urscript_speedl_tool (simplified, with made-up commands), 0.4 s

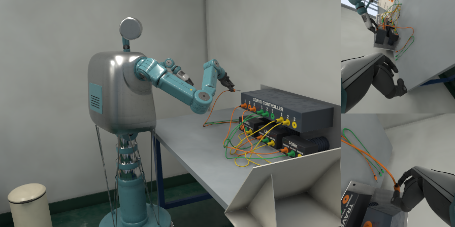R 334 420 1917, 62 77 -14, 22 0 98, 3, tips 18 33 106, 20 59 108, 7 45 63. L 102 467 2326, 42 87 28, -56 1 83, 12, tips 18 -28 106, 17 -66 108, 7 -44 74. Base. Camera 653, -2 26 96, 100 7 0

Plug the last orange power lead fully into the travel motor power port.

right: speedl(in_tool([0.148, -0.111, 0.116, -0.32, -0.04, -0.38]), a=5)
right: rq_move(255)
right: set_thumb([0.000, 0.000, 0.000])
right: set_index([0.000, 0.000, 0.000])
right: set_middle([0.000, 0.000, 0.000])
left: speedl(in_tool([0.000, 0.000, 0.000, 0.00, 0.00, 0.00]), a=5)
left: rq_move(222)
left: set_thumb([0.000, 0.000, 0.000])
left: set_index([0.000, 0.000, 0.000])
left: set_middle([0.000, 0.000, 0.000])
set_base([0.000, 0.000, 0.000])
